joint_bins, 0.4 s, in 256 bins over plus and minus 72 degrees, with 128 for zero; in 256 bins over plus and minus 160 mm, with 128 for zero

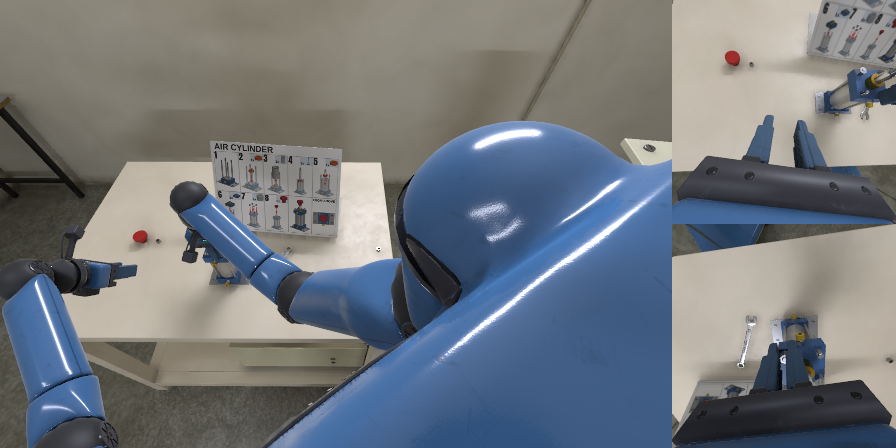R joints -4 31 78 -1 -108 48, 609 -183 168, 0 -1 -100, 70 72 -1, 12. L joints -10 40 60 26 -77 132, 723 9 207, 31 -48 -82, -84 -54 0, 30. Torso joints 842. Base. Head -48 52. Camera 82 -56 876, 41 -46 -79, -74 -67 0

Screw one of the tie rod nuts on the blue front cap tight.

128 130 124 128 129 208 1 128 128 128 128 128 128 82 128 128 128 128 128 128
